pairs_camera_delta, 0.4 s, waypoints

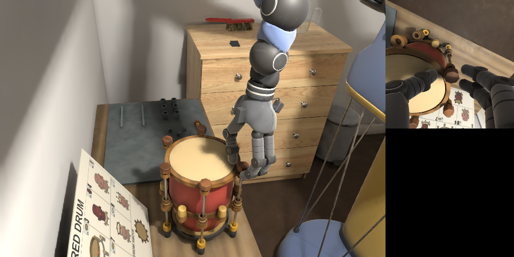R 118 85 763, -13 87 47, 52 46 -72, 41, tips 0 -34 177, 15 30 178, -15 29 178. Base. Camera 782, 3 -81 -58

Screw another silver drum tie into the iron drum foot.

position x=+0 y=-4 z=-5 rotation rx=+9.6 ry=-32.6 rz=-26.7 grip=-4 thumb thumb_x=+0 thumb_y=+3 thumb_z=+0 index index_x=+0 index_y=-1 index_z=+0 middle middle_x=+0 middle_y=+0 middle_z=-1 | base forward=+0 left=+0 turn_left=+0.0
